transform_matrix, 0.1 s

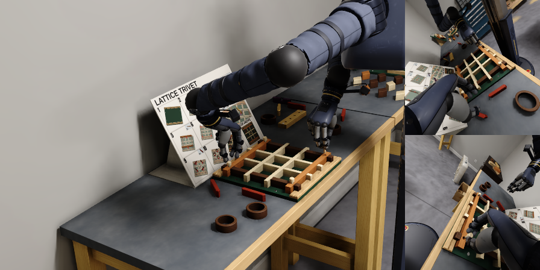R 175 36 75, 0 0 -100, 38 92 0, 5, tips 15 36 124, 23 56 125, 6 57 125, -10 43 56, -22 42 51. L 413 308 142, 0 0 -100, 37 93 0, 23, tips 15 -28 124, 24 -66 126, 6 -66 126, -10 -40 66, -21 -39 59. Base. Camera -2 1783 866, 29 -87 -39, -95 -29 -6
right matrix: -0.924 0.382 0.000 0.175 0.382 0.924 0.001 0.036 0.000 0.001 -1.000 0.075; gripper: 0.005; thumb: 0.015 0.036 0.124; index: 0.023 0.056 0.125; middle: 0.006 0.057 0.125; ring: -0.010 0.043 0.056; little: -0.022 0.042 0.051
left matrix: -0.928 0.372 -0.001 0.413 0.372 0.928 0.000 0.308 0.001 0.000 -1.000 0.142; gripper: 0.023; thumb: 0.015 -0.028 0.124; index: 0.024 -0.066 0.126; middle: 0.006 -0.066 0.126; ring: -0.010 -0.040 0.066; little: -0.021 -0.039 0.059
base: 0.000 0.000 0.000

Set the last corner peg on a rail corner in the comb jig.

right matrix: -0.924 0.383 0.001 0.175 0.383 0.924 0.003 0.036 0.000 0.003 -1.000 0.072; gripper: 0.000; thumb: 0.015 0.049 0.120; index: 0.022 0.051 0.123; middle: 0.006 0.049 0.121; little: -0.021 0.042 0.051
left matrix: -0.928 0.372 -0.001 0.413 0.372 0.928 0.000 0.308 0.001 -0.001 -1.000 0.142; gripper: 0.024; thumb: 0.015 -0.027 0.124; middle: 0.006 -0.067 0.126; ring: -0.010 -0.041 0.066; little: -0.021 -0.039 0.058
